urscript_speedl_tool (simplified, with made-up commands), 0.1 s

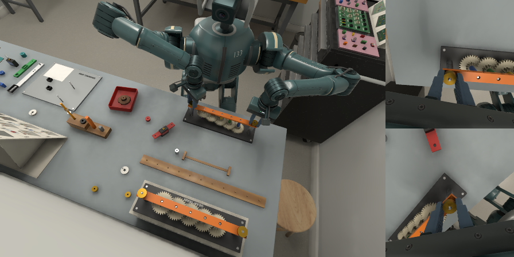R 34 684 527, 0 100 0, -58 0 81, 25. L 302 682 433, 0 100 0, -89 0 46, 23. Base. Camera 785, 5 86 50, 100 -5 0

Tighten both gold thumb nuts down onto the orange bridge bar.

right: speedl(in_tool([0.000, 0.000, 0.000, 0.01, 0.01, 2.06]), a=5)
right: rq_move(255)
left: speedl(in_tool([0.000, 0.000, 0.000, 0.00, 0.03, 2.05]), a=5)
left: rq_move(255)
set_base([0.000, 0.000, 0.00])
